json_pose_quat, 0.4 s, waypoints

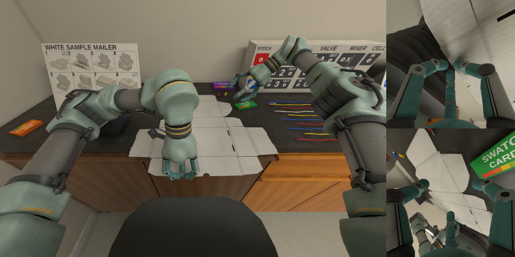R 655 -204 86, 0 65 -76, -83 -42 -37, 86, tips 0 -51 146, 44 26 147, -44 26 146. L 296 32 21, -18 0 -98, 98 1 -18, 13, tips 0 16 146, 12 -7 145, -12 -7 145. Base. Head 0 43. Camera 110 -1 379, 73 0 -69, 0 -100 0
{"right": {"position": [0.655, -0.204, 0.086], "rotation": [0.309, -0.827, 0.442, 0.162], "gripper": 0.086, "thumb": [0.000, -0.051, 0.146], "index": [0.044, 0.026, 0.147], "middle": [-0.044, 0.026, 0.146]}, "left": {"position": [0.296, 0.032, 0.021], "rotation": [0.062, -0.701, -0.708, 0.063], "gripper": 0.013, "thumb": [0.000, 0.016, 0.146], "index": [0.012, -0.007, 0.145], "middle": [-0.012, -0.007, 0.145]}, "base": [0.000, 0.000, 0.000], "head": [0.000, 0.751]}

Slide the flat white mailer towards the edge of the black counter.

{"right": {"position": [0.665, -0.201, 0.089], "rotation": [0.324, -0.829, 0.425, 0.167], "gripper": 0.087, "index": [0.045, 0.026, 0.146], "middle": [-0.045, 0.026, 0.146]}, "left": {"position": [0.297, 0.032, 0.016], "rotation": [0.062, -0.700, -0.709, 0.064], "gripper": 0.022, "thumb": [0.000, 0.019, 0.147], "index": [0.017, -0.010, 0.147], "middle": [-0.017, -0.010, 0.147]}}
